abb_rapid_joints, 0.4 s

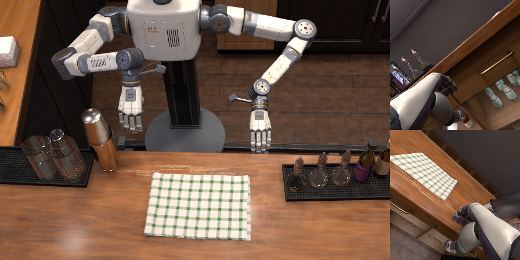R joints 101 18 -70 85 -116 98 -119, 610 -31 1155, 0 0 -100, 100 0 0, 50, tips 15 15 124, 21 79 126, 4 79 125, -12 80 122, -27 82 109. L joints 15 81 -29 123 9 -38 74, 562 367 942, 54 0 -84, -84 0 -54, 46, tips 15 -16 124, 21 -77 125, 4 -77 125, -12 -78 122, -27 -80 109. Torso joints 647. Base. Camera 1643 315 2453, -61 -9 -79, -6 100 -7
T_ROB_R: MoveAbsJ [101.0,18.5,-70.0,85.3,-115.6,98.1,-119.4], vmax, fine, tool0;
T_ROB_R: g_MoveTo 49.6;
T_ROB_R: Set_thumb [14.9,14.5,124.5];
T_ROB_R: Set_index [21.0,78.8,125.6];
T_ROB_R: Set_middle [4.0,79.4,125.4];
T_ROB_R: Set_ring [-12.4,80.1,121.8];
T_ROB_R: Set_little [-27.4,81.9,109.2];
T_ROB_L: MoveAbsJ [15.3,80.7,-29.1,122.8,9.3,-38.5,74.4], vmax, fine, tool0;
T_ROB_L: g_MoveTo 46.5;
T_ROB_L: Set_thumb [14.6,-15.9,124.2];
T_ROB_L: Set_index [21.0,-77.4,125.1];
T_ROB_L: Set_middle [4.1,-77.3,125.0];
T_ROB_L: Set_ring [-12.4,-78.3,121.7];
T_ROB_L: Set_little [-27.4,-80.0,109.4];
Set_torso [646.9];
Set_base [0.0,0.0,0.0];

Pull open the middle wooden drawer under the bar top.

T_ROB_R: g_MoveTo 49.8;
T_ROB_R: Set_thumb [15.0,14.2,124.5];
T_ROB_R: Set_index [21.0,79.1,125.6];
T_ROB_R: Set_middle [4.0,79.6,125.4];
T_ROB_R: Set_ring [-12.5,80.5,121.8];
T_ROB_R: Set_little [-27.3,81.6,108.7];
T_ROB_L: MoveAbsJ [16.5,58.4,-32.0,126.9,-12.0,-50.9,70.5], vmax, fine, tool0;
T_ROB_L: g_MoveTo 46.9;
T_ROB_L: Set_thumb [14.7,-15.6,124.3];
T_ROB_L: Set_index [21.0,-77.6,125.1];
T_ROB_L: Set_middle [4.1,-77.3,124.9];
T_ROB_L: Set_ring [-12.5,-78.2,121.6];
T_ROB_L: Set_little [-27.3,-79.9,108.7];
